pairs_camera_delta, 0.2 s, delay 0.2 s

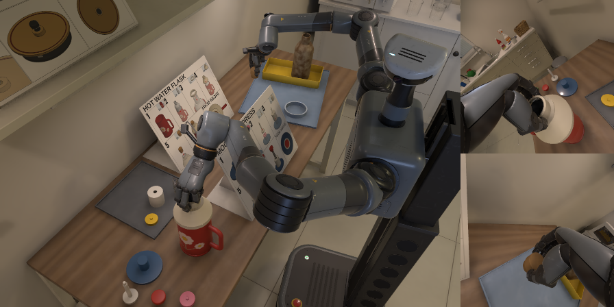R 108 -365 1574, 0 71 71, -18 -70 69, 32, tips 17 20 123, 26 69 124, 6 68 124, -14 43 56. L -112 124 1029, -2 71 71, 45 -63 64, 43, tips 16 -17 123, 26 -76 124, 6 -77 124, -13 -40 62. Base. Camera 1055, 0 -71 -71

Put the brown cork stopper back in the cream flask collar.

R: position x=-2 y=-8 z=-9 rotation rx=+0.0 ry=+0.1 rz=-0.1 grip=-16 thumb thumb_x=+3 thumb_y=+21 thumb_z=-5 index index_x=-1 index_y=-12 index_z=-3 middle middle_x=+0 middle_y=-7 middle_z=-2 ring ring_x=+0 ring_y=+0 ring_z=+1 | L: position x=-1 y=+12 z=+11 rotation rx=+0.0 ry=+21.4 rz=+20.0 grip=-15 thumb thumb_x=+4 thumb_y=-38 thumb_z=-13 index index_x=-2 index_y=+21 index_z=-5 middle middle_x=+0 middle_y=+20 middle_z=-6 ring ring_x=+0 ring_y=+0 ring_z=-4 | base forward=+0 left=+0 turn_left=+0.0
